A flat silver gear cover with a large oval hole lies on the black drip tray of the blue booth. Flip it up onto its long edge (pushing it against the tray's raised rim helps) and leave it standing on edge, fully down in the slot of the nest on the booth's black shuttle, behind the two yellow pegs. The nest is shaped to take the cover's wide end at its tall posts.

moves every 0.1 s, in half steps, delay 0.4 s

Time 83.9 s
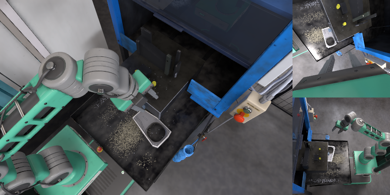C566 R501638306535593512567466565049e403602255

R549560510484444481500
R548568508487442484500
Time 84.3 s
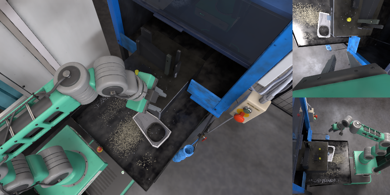C566 R512646309548587513531469590043e402603254

R535576502492440490500
R532580500494440491500
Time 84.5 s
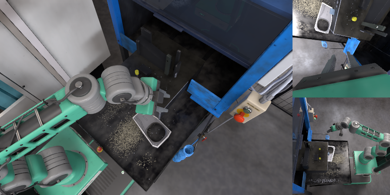C566 R518653311550585517510474596043e402604255

R528582498496438492500
R525584495497438493500
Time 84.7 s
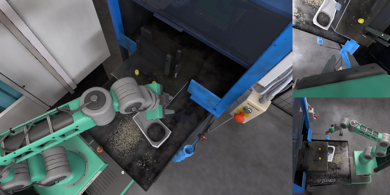C566 R522660312550583524488479597043e404605256

R522588496497440493500
R517590497500440493500
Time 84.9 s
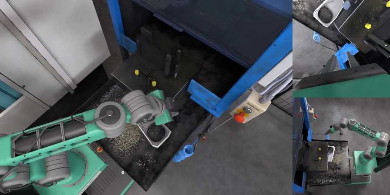C566 R527670312545582534461484591043e411606259

R511592498500440493500
R503594499499440494500
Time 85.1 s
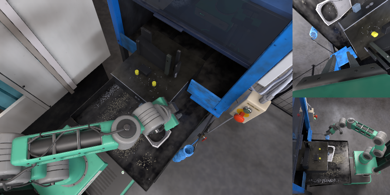C566 R529677312541582541446486583043e415606259

R496592502501440496500
R493592503503440495500
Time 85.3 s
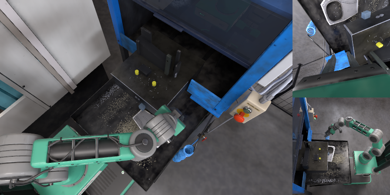C566 R532686312532582548428489568043e424608259

R491592503503440495500
R485588507502440497500
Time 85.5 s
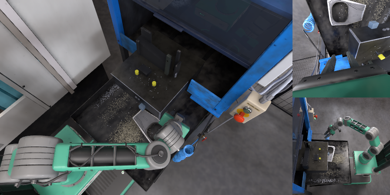C566 R533699312520581555411491545043e440615258

R482590509502440497500
R477594509502440497500
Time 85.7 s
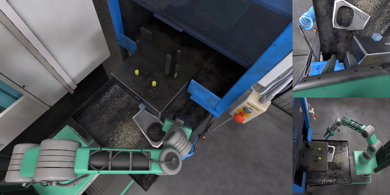C566 R533706312512581558405492530043e445618258

R473590511503442495500
R471588514505440496500
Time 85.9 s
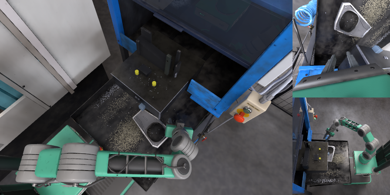C566 R531718313496580560400494501043e460630257

R473586515505442496500
R477570513504456498500
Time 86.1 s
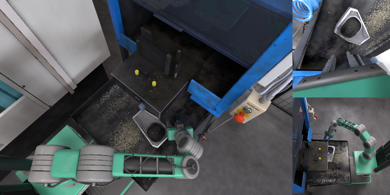C566 R529728314483580558402495478043e468640258

R480546511504472498500
R492522504501486498500
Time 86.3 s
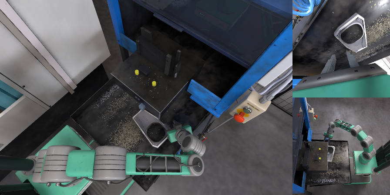C566 R526738315472579554410498457043e475650259

Re504484505
R500500500
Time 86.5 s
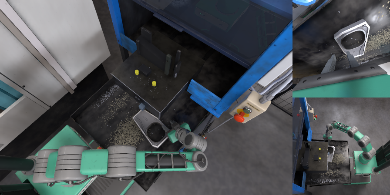C566 R524744316464579550418499443043e478656261

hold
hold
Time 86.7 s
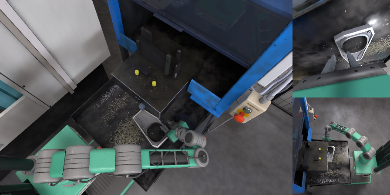C566 R522750317459579547425501434043e481663262

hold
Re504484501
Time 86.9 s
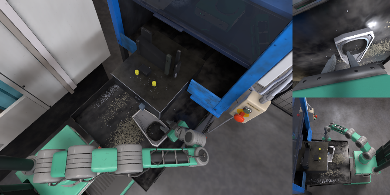C566 R521751318459579546427501432043e481664263

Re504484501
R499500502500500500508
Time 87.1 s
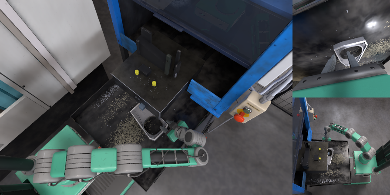C566 R521751318459579546426501432043e481663263

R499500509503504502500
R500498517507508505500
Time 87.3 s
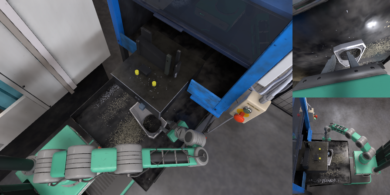C566 R521751318459579546426501432043e481663263

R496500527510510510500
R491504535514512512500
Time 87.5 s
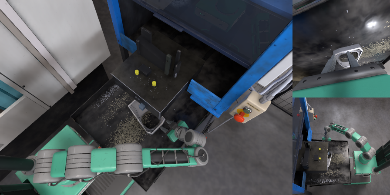C566 R521751318459579546426501432043e481662263

R487508540516516511500
R483508542515516510500
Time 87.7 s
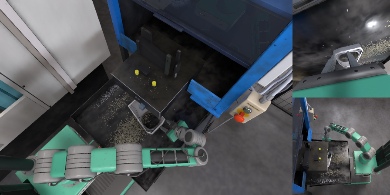C566 R521751319459578548425501434043e482663263

R479514544512512508500
R475522546508508506500
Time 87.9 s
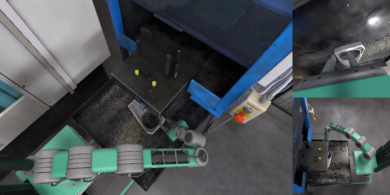C566 R521750321458575551423501436048e482664263

R475528543505506503500
R473534540
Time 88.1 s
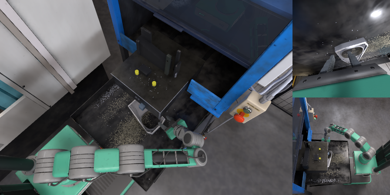C566 R519751326458569559419501441051e482666263

R478532531
R488520518
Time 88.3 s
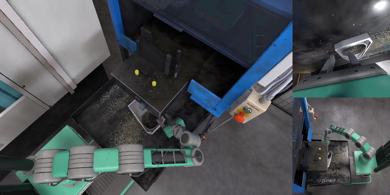C566 R517753331458566563417500444051e482666265

R494510508
Re509486504
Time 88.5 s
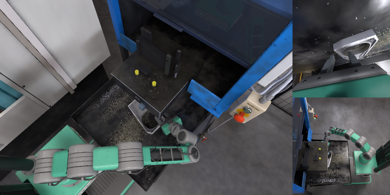C566 R514757336459564565416500446051e481666267

Re511486502
R500500500500500500460
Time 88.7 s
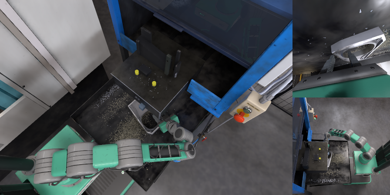C566 R512760339459564565416500446051e481667268

R500498500500500500460
R500498500500500500460e507492500
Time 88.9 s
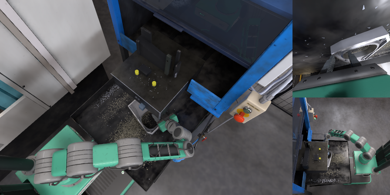C566 R511761340459564565416500446051e481666268

Re507492500
R500500500500500500460
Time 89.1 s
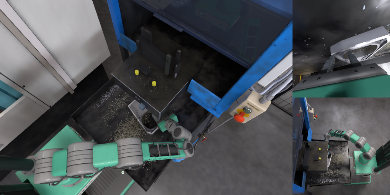C566 R511761340459564565416500446051e481666268

R500502500500500500464
hold
